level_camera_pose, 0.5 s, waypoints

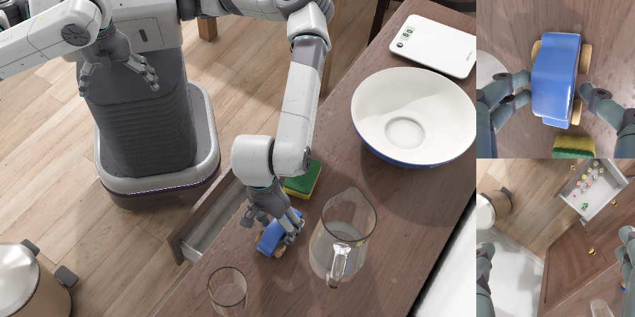R -279 794 699, 0 100 0, 99 0 16, 126, tips 0 -75 146, 12 74 147, -12 74 147. L 47 991 459, 20 97 -16, -76 26 59, 49, tips 0 33 146, 12 -33 146, -12 -33 147. Camera 1734, -3 84 54, 100 4 0
R430699425500600500599500516126t500500500i500500500m500500500 L512748365520597484424526559049t500500500i500500500m500500500

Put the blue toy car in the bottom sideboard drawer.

L512748364520597484424526559022t500492500i500510500m500509500
